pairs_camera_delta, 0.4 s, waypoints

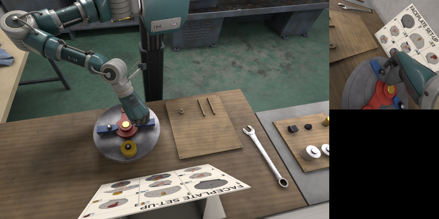R -90 42 735, -2 58 82, 66 62 -42, 5, tips 15 34 124, 16 62 125, 6 45 63, -10 42 56, -22 41 51. Base. Camera 734, 2 -58 -82

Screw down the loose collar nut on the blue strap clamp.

position x=+1 y=+1 z=+0 rotation rx=-1.2 ry=+25.8 rz=+36.6 grip=-5 thumb thumb_x=+2 thumb_y=+10 thumb_z=-3 index index_x=+1 index_y=-9 index_z=-3 middle middle_x=+0 middle_y=+0 middle_z=+0 ring ring_x=+0 ring_y=+0 ring_z=+0 little little_x=+1 little_y=+0 little_z=+0 | base forward=+0 left=+0 turn_left=+0.0
